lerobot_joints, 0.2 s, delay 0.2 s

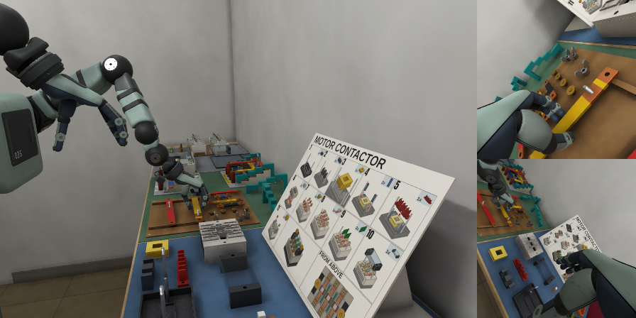R joints 170 74 59 130 84 -23 -49, 369 -295 304, -1 0 -100, 95 30 -1, 81, tips 13 -10 103, 18 89 104, 3 90 105, -11 90 102. L joints 120 -1 27 103 30 22 9, 548 94 19, 5 1 -100, -100 -3 -5, 25, tips 13 -20 104, 20 -58 106, 5 -59 106, -8 -34 55. Torso joints 742. Base. Camera 528 -876 394, 16 96 -23, 98 -17 -4
{"right_j1.pos": 169.9, "right_j2.pos": 74.3, "right_j3.pos": 59.4, "right_j4.pos": 129.7, "right_j5.pos": 83.8, "right_j6.pos": -22.7, "right_j7.pos": -49.2, "right_grip.pos": 100, "right_thumb_x.pos": 12.5, "right_thumb_y.pos": -10.4, "right_thumb_z.pos": 103.3, "right_index_x.pos": 17.8, "right_index_y.pos": 89.0, "right_index_z.pos": 104.3, "right_middle_x.pos": 3.3, "right_middle_y.pos": 89.6, "right_middle_z.pos": 105.3, "right_ring_x.pos": -10.6, "right_ring_y.pos": 89.9, "right_ring_z.pos": 102.2, "left_j1.pos": 120.2, "left_j2.pos": -0.5, "left_j3.pos": 26.5, "left_j4.pos": 103.5, "left_j5.pos": 29.9, "left_j6.pos": 21.5, "left_j7.pos": 8.8, "left_grip.pos": 31, "left_thumb_x.pos": 12.8, "left_thumb_y.pos": -20.4, "left_thumb_z.pos": 104.3, "left_index_x.pos": 20.3, "left_index_y.pos": -58.1, "left_index_z.pos": 105.5, "left_middle_x.pos": 5.0, "left_middle_y.pos": -58.7, "left_middle_z.pos": 105.5, "left_ring_x.pos": -8.4, "left_ring_y.pos": -33.6, "left_ring_z.pos": 55.4, "t1.pos": 742.3, "forward.pos": 0.0, "left.pos": 0.0, "turn_left.pos": 0.0}

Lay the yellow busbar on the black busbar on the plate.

{"right_j1.pos": 169.9, "right_j2.pos": 74.3, "right_j3.pos": 59.4, "right_j4.pos": 129.7, "right_j5.pos": 83.8, "right_j6.pos": -22.7, "right_j7.pos": -49.2, "right_grip.pos": 100, "right_thumb_x.pos": 12.5, "right_thumb_y.pos": -10.3, "right_thumb_z.pos": 103.3, "right_index_x.pos": 17.8, "right_index_y.pos": 89.0, "right_index_z.pos": 104.3, "right_middle_x.pos": 3.3, "right_middle_y.pos": 89.6, "right_middle_z.pos": 105.3, "right_ring_x.pos": -10.6, "right_ring_y.pos": 89.9, "right_ring_z.pos": 102.2, "left_j1.pos": 119.7, "left_j2.pos": -0.7, "left_j3.pos": 26.4, "left_j4.pos": 103.2, "left_j5.pos": 29.8, "left_j6.pos": 21.9, "left_j7.pos": 8.9, "left_grip.pos": 32, "left_thumb_x.pos": 12.7, "left_thumb_y.pos": -20.4, "left_thumb_z.pos": 104.7, "left_index_x.pos": 20.2, "left_index_y.pos": -58.1, "left_index_z.pos": 105.5, "left_middle_x.pos": 5.0, "left_middle_y.pos": -58.6, "left_middle_z.pos": 105.5, "left_ring_x.pos": -8.7, "left_ring_y.pos": -33.8, "left_ring_z.pos": 55.0, "t1.pos": 742.3, "forward.pos": 0.1, "left.pos": 0.0, "turn_left.pos": 0.0}
